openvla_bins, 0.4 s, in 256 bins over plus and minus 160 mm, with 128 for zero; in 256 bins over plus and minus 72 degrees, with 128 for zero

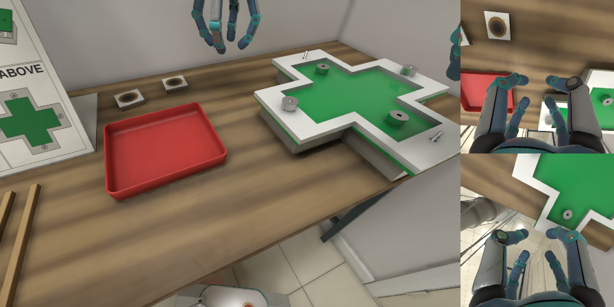R 219 -73 156, -1 65 76, 100 -5 5, 42, tips 0 -27 123, 27 0 123, 0 28 123, -27 0 123. L -7 -199 335, 0 65 76, 28 -73 62, 41, tips 0 27 123, 27 0 123, 0 -27 123, -27 0 123. Base. Head 5 49. Camera 242, 0 -65 -76

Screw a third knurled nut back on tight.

128 128 127 128 128 128 85 128 128 128 128 128 128 128 128 128 128 128 128 128 128 127 128 128 128 84 128 128 128 128 128 128 128 128 128 128 128 128 128 131 120 128 128
